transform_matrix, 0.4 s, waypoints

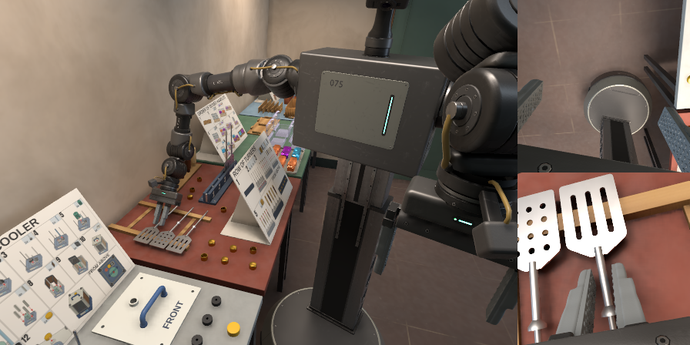R 336 -598 23, 61 16 -78, 25 -97 0, 17. L 581 252 465, 0 0 -100, 0 -100 0, 110. Camera 917 219 747, -74 -48 -47, -56 83 3
right matrix: 0.754 0.252 0.606 0.336 0.195 -0.968 0.159 -0.598 0.627 -0.002 -0.779 0.023; gripper: 0.017
left matrix: 1.000 0.000 0.000 0.581 0.000 -1.000 0.000 0.252 0.000 0.000 -1.000 0.465; gripper: 0.110

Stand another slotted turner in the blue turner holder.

right matrix: 0.748 0.251 0.615 0.337 0.198 -0.968 0.153 -0.597 0.633 0.008 -0.774 0.019; gripper: 0.000
left matrix: 1.000 0.001 0.000 0.581 0.001 -1.000 0.000 0.252 0.000 0.000 -1.000 0.465
